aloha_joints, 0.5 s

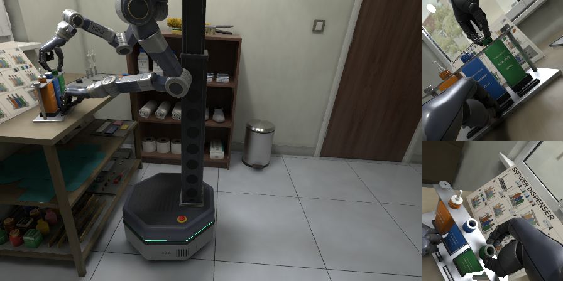R joints 28 54 -68 98 41 -77 20, 511 -26 937, 2 1 -100, 82 57 2, 21, tips 15 28 124, 23 64 126, 6 65 125, -10 40 62, -21 39 56. L joints 29 -28 -44 98 -86 -15 71, 438 51 790, 58 -2 -82, -82 2 -58, 0, tips 12 -48 121, 21 -48 125, 4 -53 127, -12 -47 121, -28 -49 110. Torso joints 578. Base. Camera -144 1173 1199, -5 -89 -45, -100 3 5
[0.508, -0.491, -0.769, 1.707, -1.508, -0.255, 1.237, 0.00, 0.012, -0.048, 0.121, 0.021, -0.048, 0.125, 0.004, -0.053, 0.127, -0.012, -0.047, 0.121, -0.028, -0.049, 0.110, 0.492, 0.944, -1.191, 1.718, 0.721, -1.336, 0.347, 0.22, 0.015, 0.028, 0.124, 0.023, 0.064, 0.126, 0.006, 0.065, 0.125, -0.010, 0.040, 0.062, -0.021, 0.039, 0.056, 0.578, 0.000, 0.000, 0.000]

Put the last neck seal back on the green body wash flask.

[0.509, -0.491, -0.769, 1.702, -1.504, -0.256, 1.234, 0.00, 0.016, -0.047, 0.122, 0.021, -0.043, 0.124, 0.004, -0.047, 0.124, -0.012, -0.047, 0.121, -0.028, -0.049, 0.110, 0.493, 0.944, -1.190, 1.717, 0.723, -1.338, 0.346, 0.31, 0.015, 0.023, 0.124, 0.024, 0.069, 0.126, 0.006, 0.070, 0.125, -0.010, 0.041, 0.061, -0.021, 0.039, 0.056, 0.577, 0.000, 0.000, 0.000]
